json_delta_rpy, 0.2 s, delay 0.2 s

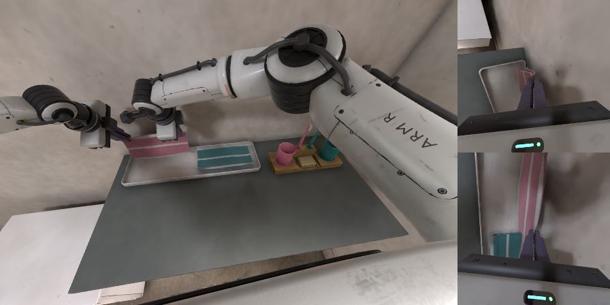R 620 94 153, 52 -2 -85, 85 -4 52, 5. L 627 287 152, 52 -3 -85, 85 -4 52, 5. Base. Head -11 49. Camera 147 -14 545, 65 -12 -75, -18 -98 0

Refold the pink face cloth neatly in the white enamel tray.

{"right": {"position": {"x": -13.3, "y": 0.8, "z": -21.9}, "rotation": {"roll": -0.1, "pitch": -0.5, "yaw": 0.0}, "grip": 0.00}, "left": {"position": {"x": -12.4, "y": 0.4, "z": -21.3}, "rotation": {"roll": 0.0, "pitch": -0.2, "yaw": 0.2}, "grip": 0.00}}
